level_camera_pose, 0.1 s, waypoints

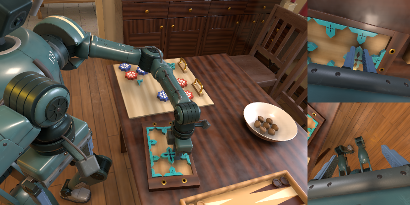R -136 412 211, 0 100 0, -42 0 -91, 110. L 133 654 438, 0 100 0, 12 0 -99, 20. Base. Camera 701, 5 68 73, 100 -8 0
R466603303500600500458500409110 L533663360500600500512500401020 B500500500

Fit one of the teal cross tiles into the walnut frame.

R466603303500600500459500409110 L533664360500600500512500401012
